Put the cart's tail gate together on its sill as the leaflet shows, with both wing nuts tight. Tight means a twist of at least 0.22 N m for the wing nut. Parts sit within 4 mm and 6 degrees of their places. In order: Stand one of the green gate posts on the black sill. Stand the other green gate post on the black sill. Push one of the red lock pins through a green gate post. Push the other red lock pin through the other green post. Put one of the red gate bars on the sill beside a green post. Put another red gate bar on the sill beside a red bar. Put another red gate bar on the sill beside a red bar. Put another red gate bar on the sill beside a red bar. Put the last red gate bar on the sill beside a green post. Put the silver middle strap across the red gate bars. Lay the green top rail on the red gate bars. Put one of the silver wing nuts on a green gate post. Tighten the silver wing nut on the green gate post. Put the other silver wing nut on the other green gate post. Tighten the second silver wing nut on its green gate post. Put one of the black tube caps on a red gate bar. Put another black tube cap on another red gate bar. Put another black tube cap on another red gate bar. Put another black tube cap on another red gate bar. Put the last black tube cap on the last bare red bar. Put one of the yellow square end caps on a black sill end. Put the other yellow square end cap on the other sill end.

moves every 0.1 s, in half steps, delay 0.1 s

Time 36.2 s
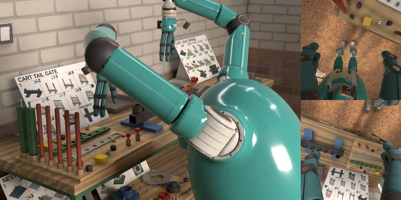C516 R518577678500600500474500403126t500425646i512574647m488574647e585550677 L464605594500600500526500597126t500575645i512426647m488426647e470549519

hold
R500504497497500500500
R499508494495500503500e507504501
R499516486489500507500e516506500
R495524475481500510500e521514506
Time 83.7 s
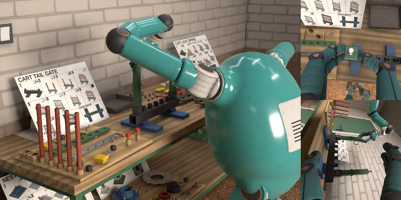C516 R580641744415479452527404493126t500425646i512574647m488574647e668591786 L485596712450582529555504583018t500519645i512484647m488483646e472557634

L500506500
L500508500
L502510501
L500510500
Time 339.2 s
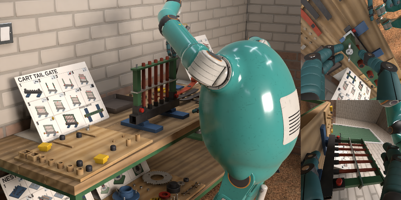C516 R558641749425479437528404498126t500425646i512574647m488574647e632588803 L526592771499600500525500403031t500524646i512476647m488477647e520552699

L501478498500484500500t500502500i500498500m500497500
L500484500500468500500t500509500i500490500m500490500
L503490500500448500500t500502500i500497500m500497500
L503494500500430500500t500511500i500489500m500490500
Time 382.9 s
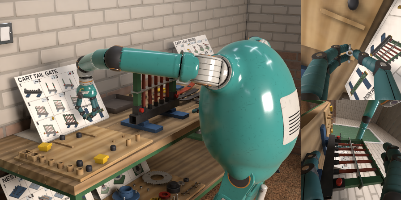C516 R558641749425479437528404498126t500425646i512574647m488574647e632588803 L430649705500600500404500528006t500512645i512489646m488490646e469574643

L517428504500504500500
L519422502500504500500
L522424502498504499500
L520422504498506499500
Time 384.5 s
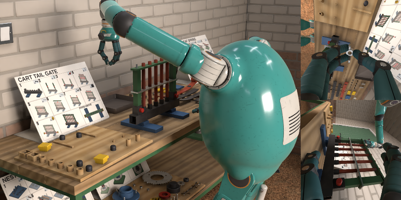C516 R558641749425479437528404498126t500425646i512574647m488574647e632588803 L457588708500600500409500542005t500512645i512489646m488490646e478543638

L551476513500506497500
L555488514
L555496514500504500500
L555502511500504500500t500492497i500508497
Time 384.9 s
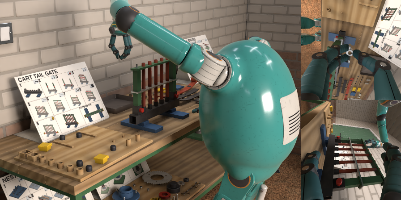C516 R558641749425479437528404498126t500425646i512574647m488574647e632588803 L469584711500600499410501544005t500512645i512489646m488490646e480539639

L552502509500504500500
L545504505
L536506503501502498500
L524508502
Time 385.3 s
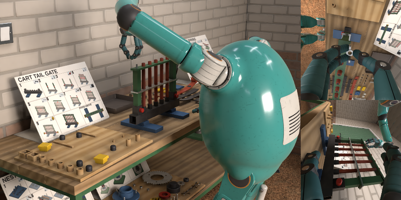C516 R558641749425479437528404498126t500425646i512574647m488574647e632588803 L480585713500600499412500547006t500512645i512490646m488490646e482537640

L516510500
L510508500
L507504501
hold
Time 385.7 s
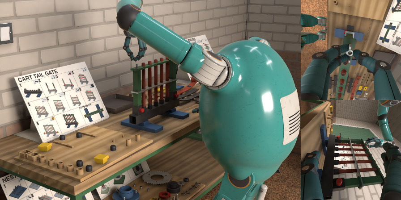C516 R558641749425479437528404498126t500425646i512574647m488574647e632588803 L483586713501600500412501547006t500512645i512490646m488490646e481537639

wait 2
L500502500
L499504502
L500506500
L501506498
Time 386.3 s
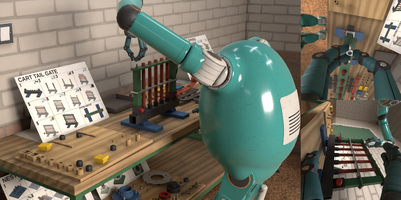C516 R558641749425479437528404498126t500425646i512574647m488574647e632588803 L483587713501600500412501547006t500512645i512490646m488490646e481537639

L503506497
L500506497
L498506499499500502500
L500506500
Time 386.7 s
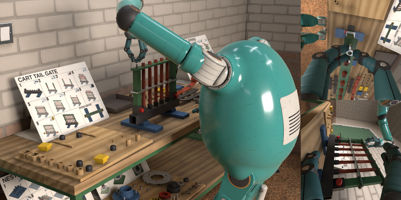C516 R558641749425479437528404498126t500425646i512574647m488574647e632588803 L483588713501600500412501547006t500512645i512490646m488490646e481538639

hold
L500502500
hold
hold
hold
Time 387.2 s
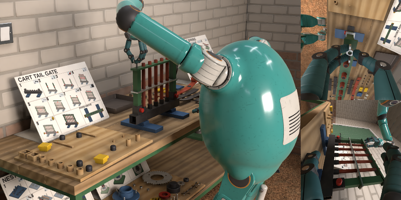C516 R558641749425479437528404498126t500425646i512574647m488574647e632588803 L483589713500600499412500547006t500512645i512490646m488490646e481538639

L503500500
L504502498
hold
L501502498
hold
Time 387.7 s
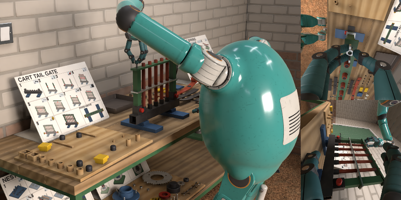C516 R558641749425479437528404498126t500425646i512574647m488574647e632588803 L484589713500600499412500547006t500512645i512490646m488490646e481538639

L501504498
L500504500
L500504500
L500506500
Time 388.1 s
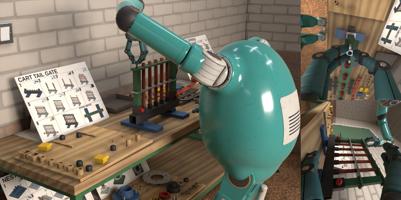C516 R558641749425479437528404498126t500425646i512574647m488574647e632588803 L484590713500600499412500547005t500512645i512490646m488490646e481538639

L500500500
hold
hold
hold
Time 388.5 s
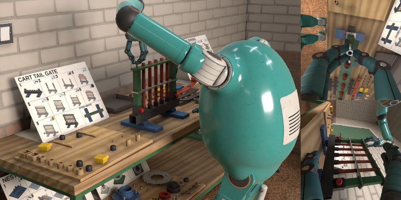C516 R558641749425479437528404498126t500425646i512574647m488574647e632588803 L484590713500600499412500547006t500512645i512490646m488490646e481538639

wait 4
Lm500506498
L497502500
hold
L498504499
L500504500
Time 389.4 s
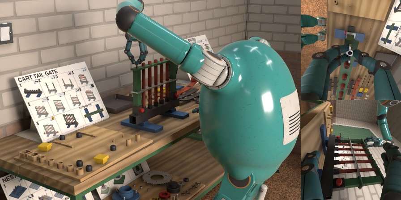C516 R558641749425479437528404498126t500425646i512574647m488574647e632588803 L484590713500600499412500547006t500512645i512490646m488490646e481538639

L500504500
L500504500
L499504502
L499504502
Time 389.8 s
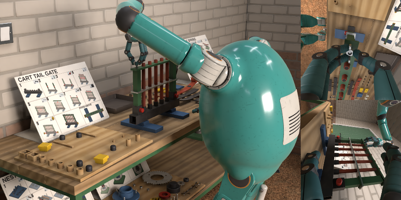C516 R558641749425479437528404498126t500425646i512574647m488574647e632588803 L484591713500600499412500547006t500512645i512490646m488490646e480539639

L500506500
hold
L500504500
L500504500
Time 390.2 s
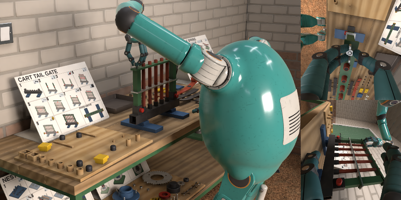C516 R558641749425479437528404498126t500425646i512574647m488574647e632588803 L484592713500600499412500547006t500512645i512490646m488490646e480539639

L500504500
L500504500
hold
L500502500
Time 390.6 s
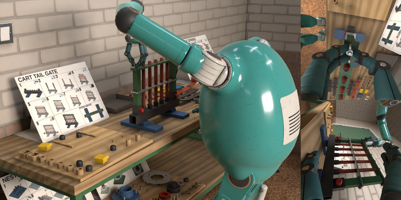C516 R558641749425479437528404498126t500425646i512574647m488574647e632588803 L484593713500600499412500547006t500512645i512490646m488489646e480539639

L498504499
hold
L500500500
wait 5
L498500499502504501500
L498500499502518501500
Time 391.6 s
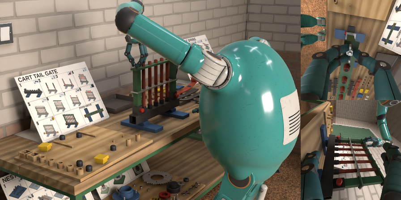C516 R558641749425479437528404498126t500425646i512574647m488574647e632588803 L484593713500600499412500547006t500512645i512490646m488490646e480539639

L500502500500536500500
L500502500500556500500
L500502500500570500500
L500502500500576500500t500492497i500507497m500504498
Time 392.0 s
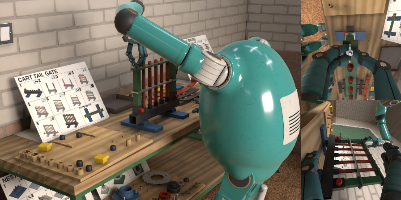C516 R558641749425479437528404498126t500425646i512574647m488574647e632588803 L484593713500600500427500568006t500513645i512490646m488490646e479541639

L500502500500576500500t500493498i500506498m500503499
L500502500500576500500t500492497m500504499
L500502500500578500500t500491496i500507497
L500502500500578500500i500508497m500505498
